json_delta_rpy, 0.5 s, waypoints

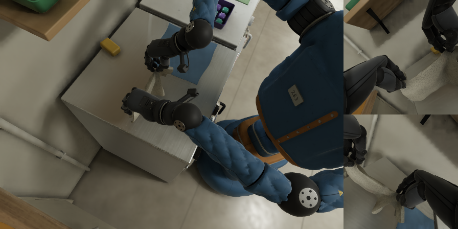R 552 -293 1023, 0 0 -100, 75 -66 0, 1, tips 18 42 121, 25 60 125, 6 59 124, -13 53 121. L 659 -179 1022, 22 -28 -93, -66 66 -35, 0, tips 16 -37 125, 24 -55 126, 6 -53 126, -13 -48 121. Camera 694 107 1618, -21 -34 -92, -94 32 9

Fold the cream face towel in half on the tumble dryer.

{"right": {"position": {"x": -5.7, "y": -5.9, "z": 10.7}, "rotation": {"roll": 10.6, "pitch": -1.0, "yaw": -0.4}, "grip": 0.00, "thumb": {"thumb_x": 3.0, "thumb_y": 24.9, "thumb_z": -12.0}, "index": {"index_x": -1.9, "index_y": -19.4, "index_z": -8.4}, "middle": {"middle_x": 0.0, "middle_y": -8.3, "middle_z": -3.8}, "ring": {"ring_x": -0.1, "ring_y": -0.1, "ring_z": 0.0}}, "left": {"position": {"x": -13.2, "y": -13.1, "z": 55.6}, "rotation": {"roll": 0.3, "pitch": 0.3, "yaw": -0.5}, "thumb": {"thumb_x": 6.4, "thumb_y": -38.8, "thumb_z": -19.4}, "index": {"index_x": -2.2, "index_y": 23.2, "index_z": -11.3}, "middle": {"middle_x": 0.0, "middle_y": 13.3, "middle_z": -7.9}, "ring": {"ring_x": 0.4, "ring_y": -0.6, "ring_z": 0.0}}}
